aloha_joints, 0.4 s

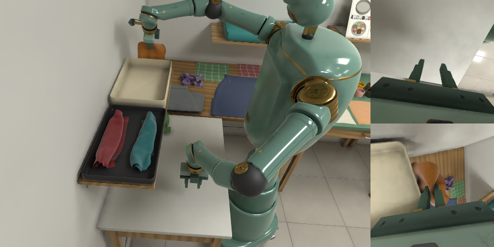R joints 107 21 -119 48 -126 109 -13, 617 -348 439, 7 -47 -88, 0 -88 47, 11. L joints 67 46 -107 102 83 -72 -5, 368 235 113, 0 0 -100, -100 0 0, 41. Torso joints 499. Base. Camera 423 851 1028, -1 -74 -68, -100 -4 5
[1.163, 0.808, -1.861, 1.774, 1.450, -1.253, -0.086, 0.37, 1.871, 0.372, -2.084, 0.839, -2.193, 1.898, -0.224, 0.10, 0.499, 0.000, 0.000, 0.000]

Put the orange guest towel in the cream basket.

[1.163, 0.808, -1.861, 1.774, 1.450, -1.253, -0.086, 0.37, 1.831, 0.247, -2.169, 0.818, -2.271, 1.936, -0.150, 0.07, 0.499, 0.000, 0.000, 0.000]
